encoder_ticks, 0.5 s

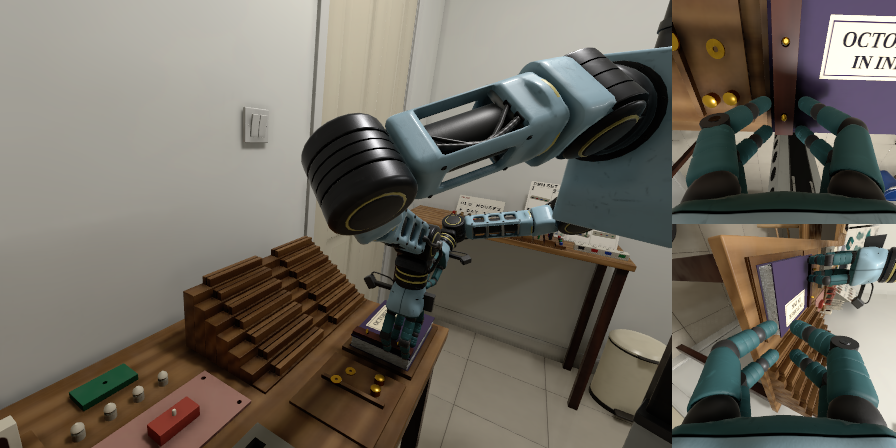R joints 33 24 -59 71 107 -63 -93, 407 32 90, -25 85 -47, -13 45 88, 12, tips 18 -14 131, 19 14 131, -19 14 131, -19 -14 131. L joints 40 70 -89 130 -135 67 4, 266 240 53, 0 0 -100, 43 -90 0, 27, tips 19 22 130, 19 -21 131, -19 -21 131, -19 21 131. Torso joints 813. Base. Camera -101 684 454, 78 -56 -28, -56 -83 8
2424,2318,1378,2861,3267,1332,993,12,18,-14,131,19,14,131,-19,14,131,-19,-14,131,2505,2849,1030,3523,512,2816,2097,27,19,22,130,19,-21,131,-19,-21,131,-19,21,131,813,0,0,2048

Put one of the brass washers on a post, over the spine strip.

2424,2318,1378,2861,3267,1332,993,12,18,-14,131,19,14,131,-19,14,131,-19,-14,131,2507,2851,1032,3527,515,2819,2097,36,19,26,131,19,-26,131,-19,-26,131,-19,26,131,813,0,0,2048
